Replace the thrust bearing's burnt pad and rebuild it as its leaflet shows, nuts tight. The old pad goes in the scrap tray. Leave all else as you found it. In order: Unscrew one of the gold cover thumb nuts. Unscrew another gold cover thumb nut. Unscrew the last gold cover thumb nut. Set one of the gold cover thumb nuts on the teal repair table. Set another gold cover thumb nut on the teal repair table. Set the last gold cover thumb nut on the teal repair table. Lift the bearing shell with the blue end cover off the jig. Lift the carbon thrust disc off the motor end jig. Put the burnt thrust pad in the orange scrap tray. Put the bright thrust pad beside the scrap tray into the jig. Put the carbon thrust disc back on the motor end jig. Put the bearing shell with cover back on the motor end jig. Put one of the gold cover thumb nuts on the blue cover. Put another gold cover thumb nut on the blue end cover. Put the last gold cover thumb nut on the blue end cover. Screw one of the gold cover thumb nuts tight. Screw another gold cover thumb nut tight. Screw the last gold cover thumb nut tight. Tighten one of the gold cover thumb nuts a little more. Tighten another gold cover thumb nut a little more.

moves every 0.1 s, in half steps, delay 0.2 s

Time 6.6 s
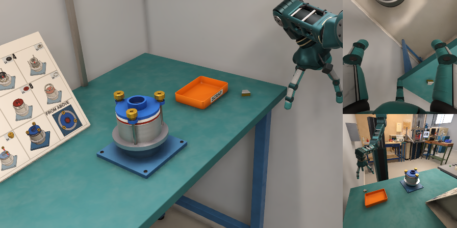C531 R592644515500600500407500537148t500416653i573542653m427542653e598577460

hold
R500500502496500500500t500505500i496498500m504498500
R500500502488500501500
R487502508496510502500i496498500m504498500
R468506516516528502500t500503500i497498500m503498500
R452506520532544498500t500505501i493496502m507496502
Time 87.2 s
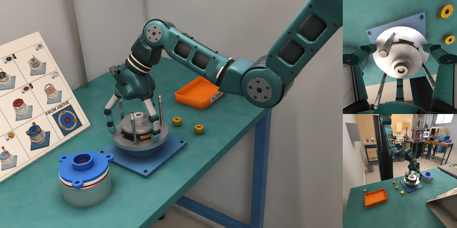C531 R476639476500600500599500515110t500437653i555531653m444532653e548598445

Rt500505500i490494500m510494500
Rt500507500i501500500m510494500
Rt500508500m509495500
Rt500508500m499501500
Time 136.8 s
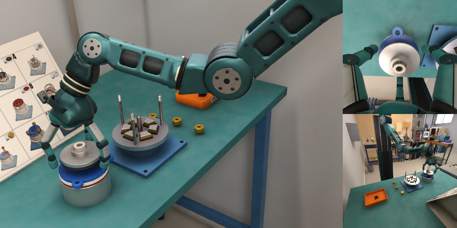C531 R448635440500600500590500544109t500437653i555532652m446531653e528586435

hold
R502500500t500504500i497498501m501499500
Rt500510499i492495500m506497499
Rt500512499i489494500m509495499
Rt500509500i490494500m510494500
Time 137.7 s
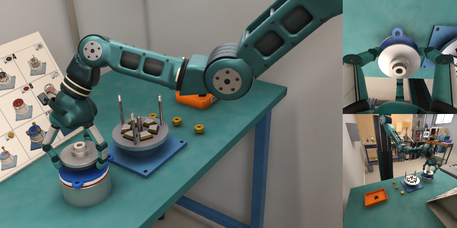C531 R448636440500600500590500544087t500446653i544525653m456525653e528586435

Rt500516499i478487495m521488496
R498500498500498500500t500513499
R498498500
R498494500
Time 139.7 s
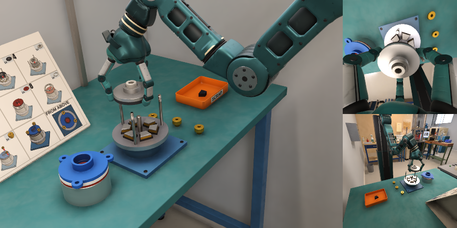C531 R477620476500600499599500515083t500447652i542524652m458524652e543594449

R500544500
R500522500
hold
hold
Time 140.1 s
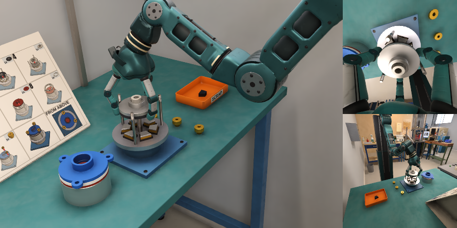C531 R477629477500600500599500515083t500447652i542524652m458524652e546596447

hold
hold
R500502498i479489496m520490496
R502508498i479489496m520490496
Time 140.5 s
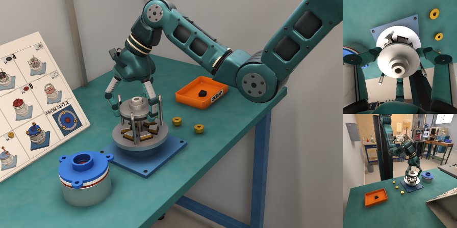C531 R477629477500600500599500515083t500447652i542524652m458524652e546596447

R502512498i479489496m520490496
R502510500i479489495m520490496
R500508500i479489495m520490496
R500506498i479490495m520490496
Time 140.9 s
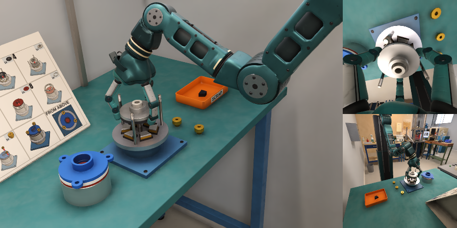C531 R477631477500600500599500515083t500447652i542524653m458524652e547596447

Ri479490495m520490496
R502498500i479490495m520490496
Ri479490495m520490496
Ri479490495m520490496
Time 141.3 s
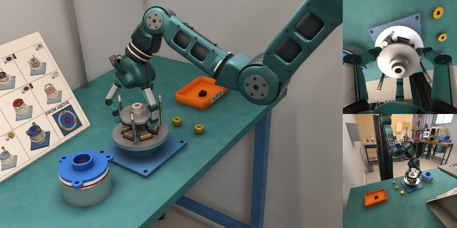C531 R477633477500600500599500515083t500447652i542524653m458524652e547597447

Ri479490495m520490496
Ri479490495m520490496
Ri479490495m520490496
Ri479490495m520490496
Ri479490495m520490496
R502506498i479490495m520490496
R502516498i479490495m520490496
R502524498i479490495m520490496
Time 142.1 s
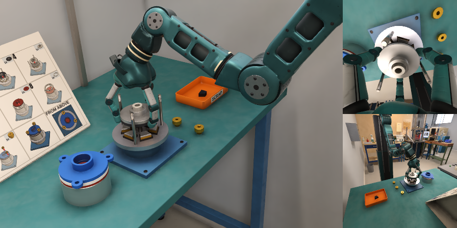C531 R477633477500600500599500515083t500447652i542524653m458524652e547597447

R502522498i479490495m520490496
R502516498i479490495m520491496
R500510498i479490495m520491496
Ri478490495m520491496
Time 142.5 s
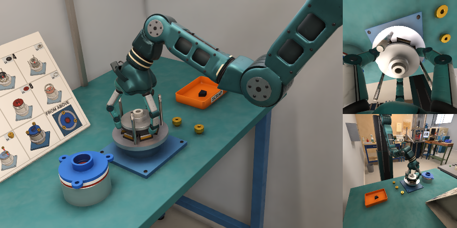C531 R477638476500600500599500515083t500447652i542524653m458524652e549598446

Ri478490495m520491496
R502498500i479490495m520491496
Ri478490495m520491496
R502502500t500509499i484493497m515493497
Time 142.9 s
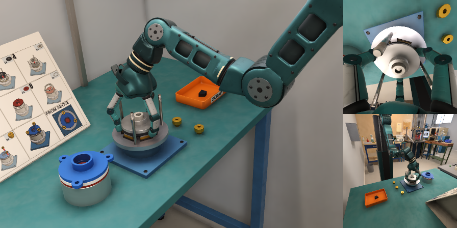C531 R477639476500600500599500515083t500447652i542524653m458524652e549598446

R500502498500498500500t500503500i494497500m505498500
Rt500499500i501500500m499500500
R500500500500496500500t500499500i501501500m499501500
R500494500t500498500i501501500m499501500
R500462498500498500500t500498500i501501500m498501500
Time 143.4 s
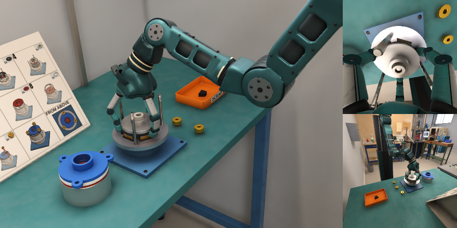C531 R477639476500600500599500516087t500445652i544525653m456525652e549598446

R498424496t500495500i506503500m494503500
R498398498t500490500i513507499m489506500
R498396496500498500500t500486500i515509500m486508500
R476430471500492500500t500485500i515509500m485509500
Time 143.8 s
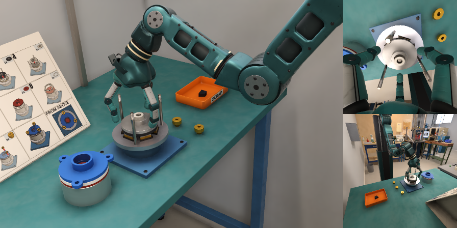C531 R477623476499600500599501517105t500437653i552530653m449530653e546596447

R452474437500486498500t500491500i509505500
R439512417500482498500t500497500
R437530411500478500500
R439536411500476500500
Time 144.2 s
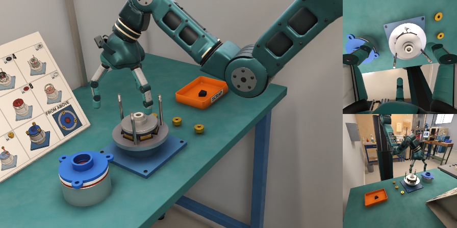C531 R469618466500600500597500525130t500426653i563536653m437537653e538592445

R439534413500476500500
R440532421498478502500
R443532429498480502500
R451524444500486502500
